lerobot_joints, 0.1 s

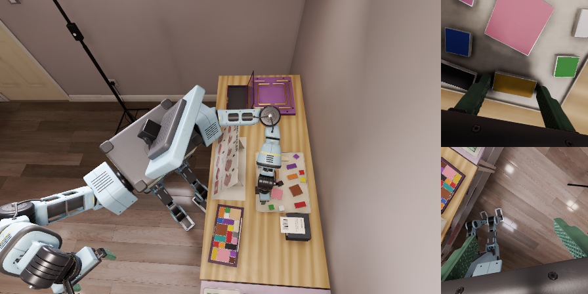R joints 25 134 30 90 137 -111 22, 358 -398 529, 0 0 -100, 0 -100 0, 110. L joints -53 131 49 107 88 -57 102, 465 289 20, 0 0 -100, 72 -69 0, 68. Torso joints 416. Base. Camera 690 -109 1310, -41 30 -86, 69 72 -7
{"right_j1.pos": 24.6, "right_j2.pos": 133.6, "right_j3.pos": 30.3, "right_j4.pos": 89.8, "right_j5.pos": 137.3, "right_j6.pos": -110.7, "right_j7.pos": 21.7, "right_grip.pos": 100, "left_j1.pos": -53.1, "left_j2.pos": 131.4, "left_j3.pos": 49.4, "left_j4.pos": 106.9, "left_j5.pos": 88.0, "left_j6.pos": -57.2, "left_j7.pos": 102.5, "left_grip.pos": 62, "t1.pos": 416.2, "forward.pos": 0.0, "left.pos": 0.0, "turn_left.pos": 0.0}

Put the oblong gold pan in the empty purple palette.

{"right_j1.pos": 24.7, "right_j2.pos": 133.6, "right_j3.pos": 30.3, "right_j4.pos": 89.8, "right_j5.pos": 137.4, "right_j6.pos": -110.7, "right_j7.pos": 21.7, "right_grip.pos": 100, "left_j1.pos": -53.0, "left_j2.pos": 131.3, "left_j3.pos": 49.5, "left_j4.pos": 106.9, "left_j5.pos": 88.2, "left_j6.pos": -57.4, "left_j7.pos": 102.3, "left_grip.pos": 50, "t1.pos": 416.1, "forward.pos": 0.0, "left.pos": 0.0, "turn_left.pos": 0.0}
